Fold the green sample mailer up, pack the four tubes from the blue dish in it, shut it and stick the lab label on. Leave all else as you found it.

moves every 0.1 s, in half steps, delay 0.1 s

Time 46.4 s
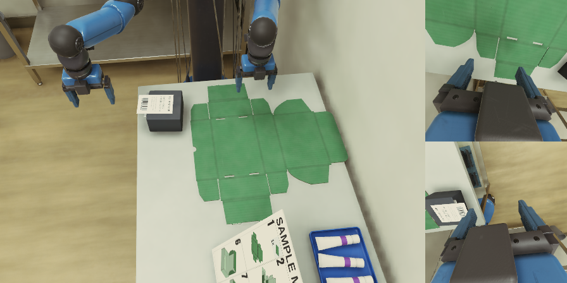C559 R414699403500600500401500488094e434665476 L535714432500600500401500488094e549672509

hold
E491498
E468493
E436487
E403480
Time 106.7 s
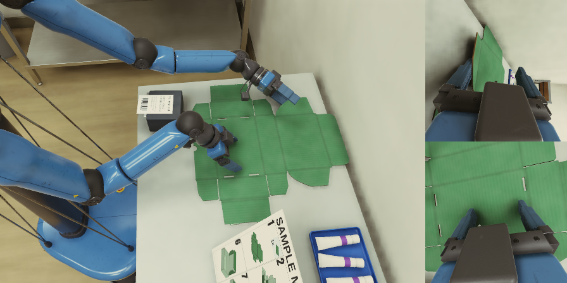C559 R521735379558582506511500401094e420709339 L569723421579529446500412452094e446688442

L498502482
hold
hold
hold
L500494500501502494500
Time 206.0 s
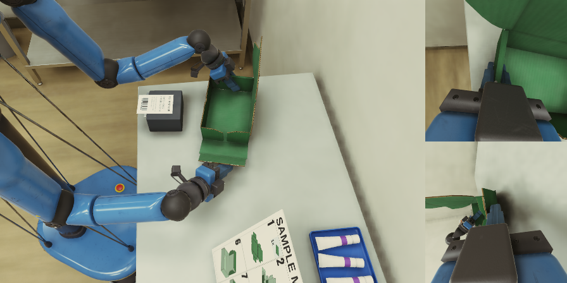C559 R515723365559541569495588453000e401712325 L523733447557582493488499401013e415707438

R502478520500500498536 L500504496508500499500
R504478523 L500504496506500499500
R503480526500500500532
R503484528
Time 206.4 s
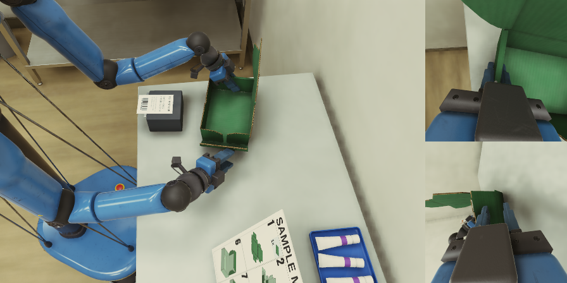C559 R515718370560540569495588453047e402712326 L523733447557582495488502401013e414707438

R503488530500500500516 L500504500504498498500
R503492530
R505494531502500500511
R505500533
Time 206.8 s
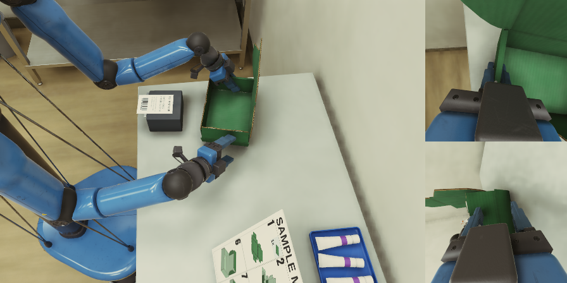C559 R516716377560540569495588453073e404712326 L523733447557582495488502401013e414707438

R503502530500498500503
R503502528
R503502528
R503504532
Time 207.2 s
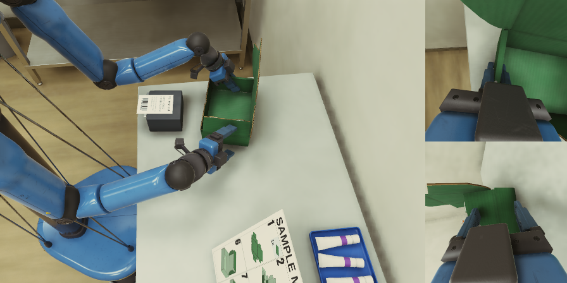C559 R517716383559540570495588453076e405712327 L523733447557582495488502401013e414707438

R502506536
R503508532
R503508526500500500505
R504510523
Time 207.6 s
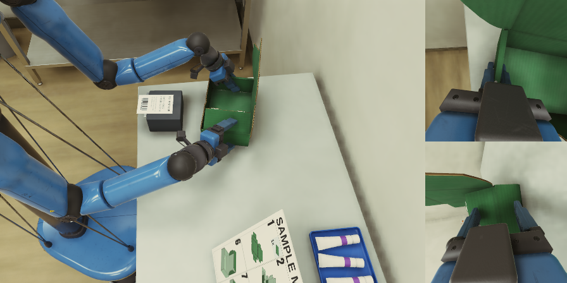C559 R517718390560540570495588453076e407711329 L523733447557582495488502401013e414707438

R504512521498502500500
R503512514488502501500
R501510510478500502491
R501508506474500501500
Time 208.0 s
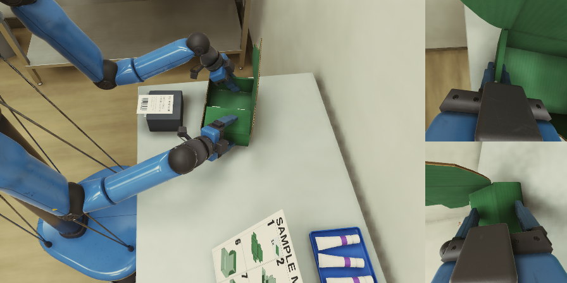C559 R518720393560546565494584446081e409711330 L523733447557582495488502401013e414707438

R502508504476502501500
R502506502
hold
hold
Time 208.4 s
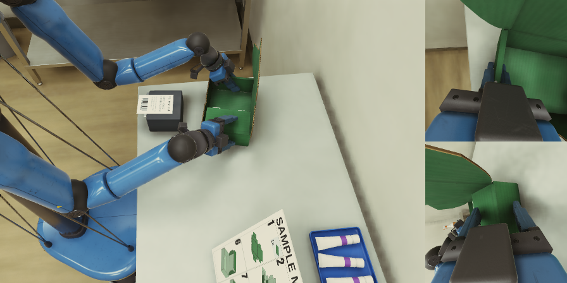C559 R518721394560553560493578438071e410711331 L523733447557582495488502401013e414707438

hold
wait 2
R502504502494500501496
R504506502484500502500
R506508505478500502492
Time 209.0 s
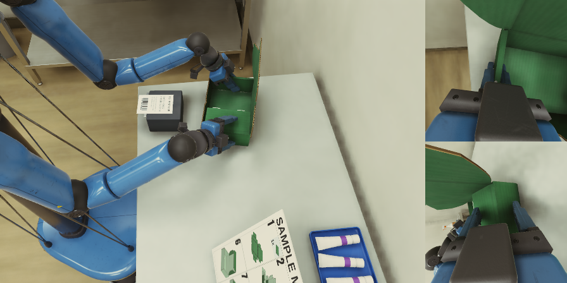C559 R518722394560555558493576435071e412710332 L523733447557582495488502401013e414707438

R508510503478500502500
R508510503478500502492
R508512503478502502500
R508512505478502502492
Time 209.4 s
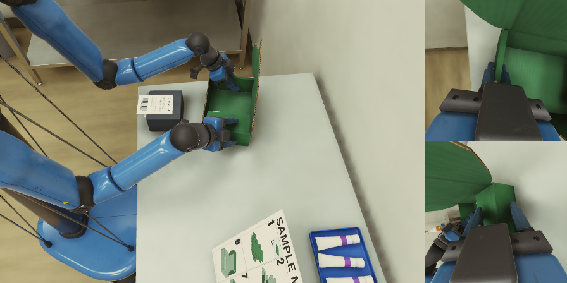C559 R519723394560565547492563423059e415709335 L523733447557582495488502401013e414707438

R506514503478500502500
R508512503478500502494
R510514501478500502500
R510514501478500502493
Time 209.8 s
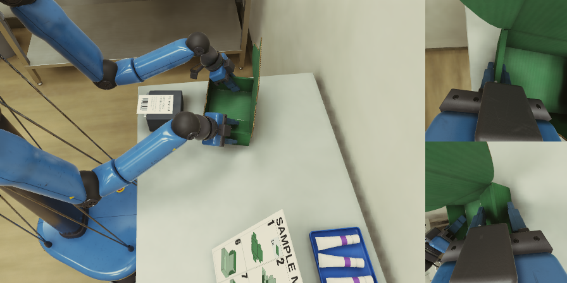C559 R519725394559572536490550414048e418708338 L523733447557582496489502401013e414707438

R510514499480500502500
R510512501480500502493
R508514499480500500500
R508514499482500500492
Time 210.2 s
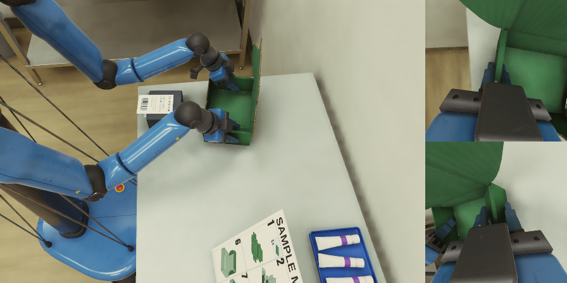C559 R520727393558578523490535407037e422707342 L523733447557582496489503401013e414707438

R506514499482500502500
R506514501484500502494
R504514498486500503500
R504516498486498501494
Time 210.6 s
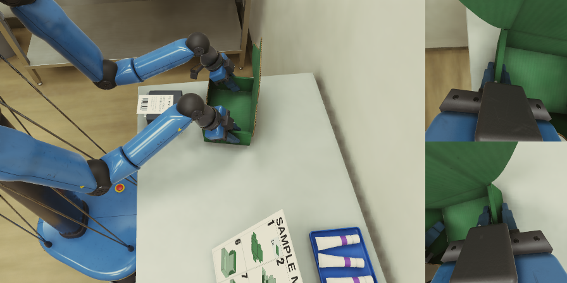C559 R521729393557581510489520403026e424705345 L523733447557582496489503401013e414707438

R502516498486498501496
R502516498490500503497
R502516498
hold
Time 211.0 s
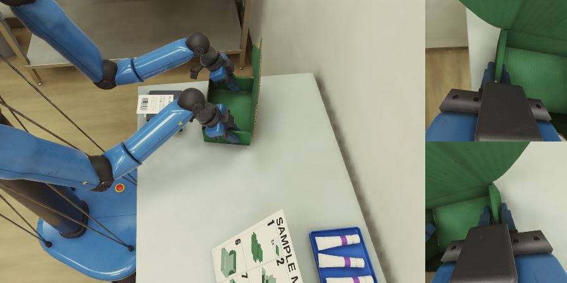C559 R521730392557582503489511401024e425704347 L523733447557582496489503401013e414707437

hold
hold
R502510498500500500508
hold
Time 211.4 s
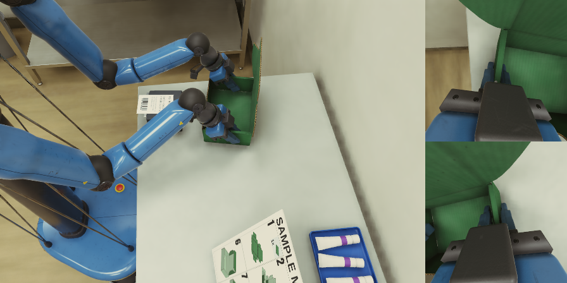C559 R521730392557582503489511401023e425704347 L523733447557582496489503401013e414707437

hold
R502508496496500502504
R500506496490500503490
R501504494488500503500
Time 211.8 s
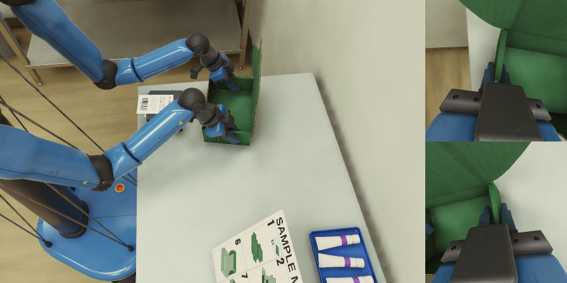C559 R521730392557582502489509401024e425704347 L523733447557582496489503401013e414707437

R501504492488500503500
R501502492486502503500
R501502492484502502490
R503504494486502503490
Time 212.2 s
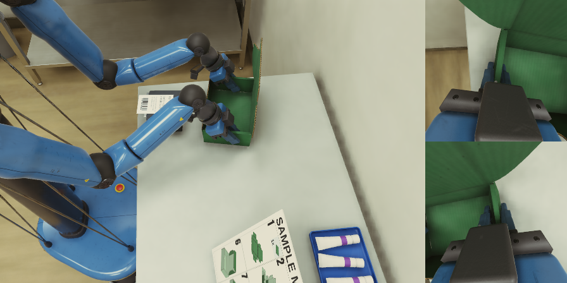C559 R521730392556582495490501401023e426703349 L523733447557582496489503401013e414707437

R503504494490502503490
hold
hold
hold
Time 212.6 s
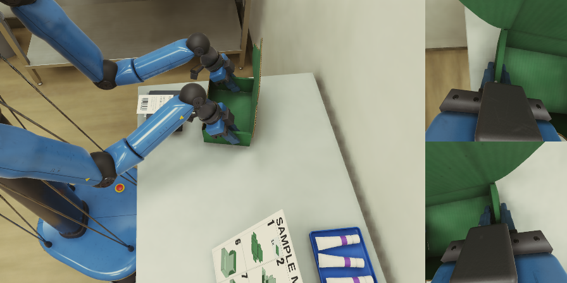C559 R521730391556582494490500401022e426703349 L523733447557582496489503401013e414707437

hold
R502500500500500500500
hold
R502500500498500502490
R500502500496500502490
